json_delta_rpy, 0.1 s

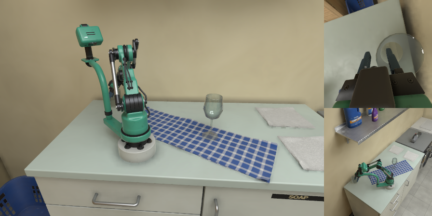R 107 425 67, -32 38 -87, 77 64 -1, 37. Camera -315 -536 484, 57 69 -44, 77 -64 -2

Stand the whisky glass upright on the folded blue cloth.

{"arm": {"position": {"x": -0.3, "y": 0.2, "z": -0.4}, "grip": 0.00}}
